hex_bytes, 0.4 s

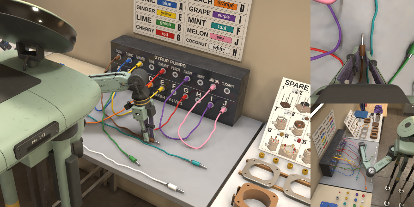R 11 901 1212, 18 98 -11, -50 0 -86, 15. Base. Camera 923, 2 52 85, 100 -4 0

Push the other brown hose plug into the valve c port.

8117FE7A88068007F1FFF800800800
